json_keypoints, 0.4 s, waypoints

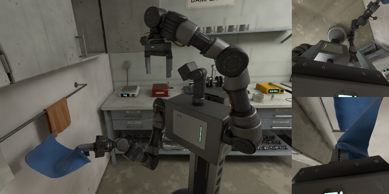R 633 -283 1113, 92 -30 24, 19 -19 -96, 4. L 314 -40 1469, 0 0 -100, 0 -100 0, 110. Camera 764 424 1611, -59 -73 -36, -76 64 -6
{"right": {"points": [521.6, -247.3, 1084.7, 630.3, -280.7, 1124.8, 634.8, -285.2, 1101.7]}, "left": {"points": [314.2, -40.0, 1589.2, 314.2, -105.2, 1469.3, 314.2, 24.8, 1469.2]}}

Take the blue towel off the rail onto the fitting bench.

{"right": {"points": [504.8, -229.6, 1096.3, 615.2, -264.8, 1128.8, 618.2, -267.8, 1109.3]}, "left": {"points": [314.2, -40.0, 1589.2, 314.3, -105.3, 1469.3, 314.2, 24.7, 1469.1]}}
